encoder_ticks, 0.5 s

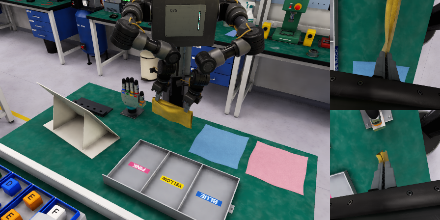R joints 93 11 -120 120 -72 1 144, 355 -161 168, -16 -20 -97, -80 61 0, 2. L joints 87 4 -108 87 -61 8 47, 466 -19 166, -16 -21 -96, -79 61 0, 3. Torso joints 892. Base. Camera 1497 -224 924, -80 7 -59, 8 100 1
3110,2172,688,3418,1231,2058,3687,2,3035,2092,822,3043,1355,2139,2580,3,892,0,0,2048

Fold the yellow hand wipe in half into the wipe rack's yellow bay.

3128,2166,678,3372,1220,2069,3539,0,3027,2129,848,3081,1349,2099,2683,1,892,0,0,2048
